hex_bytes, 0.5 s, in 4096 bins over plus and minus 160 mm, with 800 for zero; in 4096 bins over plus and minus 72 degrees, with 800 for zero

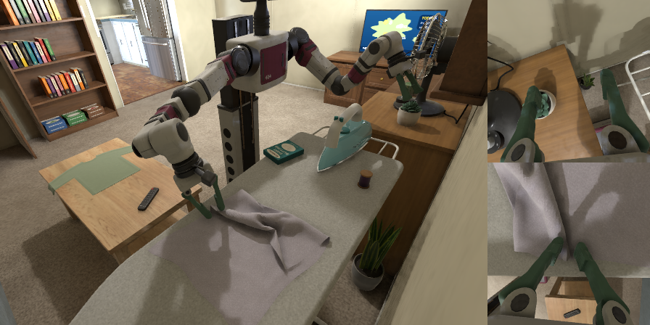R -104 459 474, 33 94 -11, -85 25 -46, 20. L 609 376 949, 40 78 -48, -73 -5 -68, 100. Camera 1367, -3 57 82, 100 6 0

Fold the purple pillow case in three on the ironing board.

8EB7736577C282A82ECBA801802801800800800000
